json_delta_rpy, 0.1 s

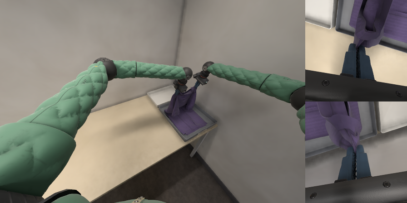R 999 -282 307, 22 15 -96, 78 57 26, 4. L 868 -99 308, 22 15 -96, -79 -55 -26, 3. Base. Camera 153 8 824, 74 10 -66, 13 -99 0

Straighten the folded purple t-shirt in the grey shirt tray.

{"right": {"position": {"x": 8.2, "y": 6.6, "z": 5.4}, "rotation": {"roll": -0.2, "pitch": 0.1, "yaw": 0.0}, "grip": 0.01}, "left": {"position": {"x": 9.1, "y": 5.8, "z": 5.6}, "rotation": {"roll": -0.3, "pitch": 0.3, "yaw": 0.0}, "grip": 0.01}}
